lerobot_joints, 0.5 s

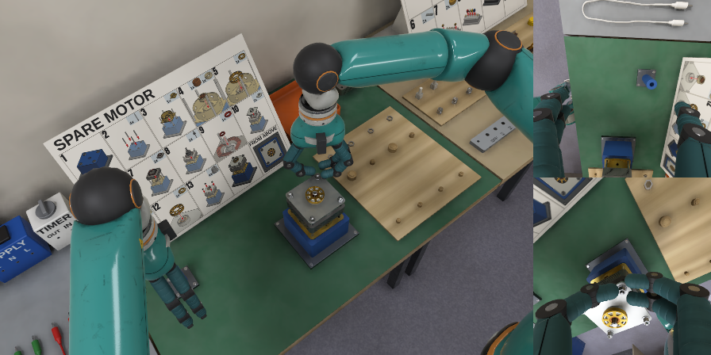R joints 120 52 -65 84 102 -100 -165, 551 -91 126, -5 9 -99, -70 -72 -3, 7, tips 0 -12 130, 12 11 130, -12 12 131. L joints 132 64 -82 74 -73 101 25, 596 225 171, 0 0 -100, 97 -25 0, 126, tips 0 76 146, 12 -74 147, -12 -74 147. Torso joints 357. Base. Camera 277 262 778, 44 -36 -82, -75 -65 -11
{"right_j1.pos": 119.8, "right_j2.pos": 52.4, "right_j3.pos": -64.8, "right_j4.pos": 83.6, "right_j5.pos": 102.5, "right_j6.pos": -100.4, "right_j7.pos": -165.2, "right_grip.pos": 5, "right_thumb_x.pos": 0.0, "right_thumb_y.pos": -12.3, "right_thumb_z.pos": 129.9, "right_index_x.pos": 11.5, "right_index_y.pos": 11.2, "right_index_z.pos": 130.3, "right_middle_x.pos": -11.5, "right_middle_y.pos": 12.0, "right_middle_z.pos": 130.8, "left_j1.pos": 131.8, "left_j2.pos": 63.9, "left_j3.pos": -82.4, "left_j4.pos": 73.5, "left_j5.pos": -73.0, "left_j6.pos": 100.6, "left_j7.pos": 25.2, "left_grip.pos": 100, "left_thumb_x.pos": 0.0, "left_thumb_y.pos": 75.7, "left_thumb_z.pos": 145.9, "left_index_x.pos": 11.5, "left_index_y.pos": -74.1, "left_index_z.pos": 146.6, "left_middle_x.pos": -11.5, "left_middle_y.pos": -73.9, "left_middle_z.pos": 146.6, "t1.pos": 356.9, "forward.pos": 0.0, "left.pos": 0.0, "turn_left.pos": 0.0}

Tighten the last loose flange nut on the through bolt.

{"right_j1.pos": 119.9, "right_j2.pos": 52.4, "right_j3.pos": -64.8, "right_j4.pos": 83.7, "right_j5.pos": 102.5, "right_j6.pos": -100.4, "right_j7.pos": -165.1, "right_grip.pos": 0, "right_thumb_x.pos": 0.0, "right_thumb_y.pos": -7.3, "right_thumb_z.pos": 129.9, "right_index_x.pos": 11.5, "right_index_y.pos": 6.2, "right_index_z.pos": 131.3, "right_middle_x.pos": -11.5, "right_middle_y.pos": 7.0, "right_middle_z.pos": 130.8, "left_j1.pos": 131.9, "left_j2.pos": 63.9, "left_j3.pos": -82.4, "left_j4.pos": 73.5, "left_j5.pos": -73.0, "left_j6.pos": 100.6, "left_j7.pos": 25.2, "left_grip.pos": 100, "left_thumb_x.pos": 0.0, "left_thumb_y.pos": 75.6, "left_thumb_z.pos": 145.9, "left_index_x.pos": 11.5, "left_index_y.pos": -74.0, "left_index_z.pos": 146.7, "left_middle_x.pos": -11.5, "left_middle_y.pos": -73.8, "left_middle_z.pos": 146.7, "t1.pos": 356.8, "forward.pos": 0.0, "left.pos": 0.0, "turn_left.pos": 0.0}
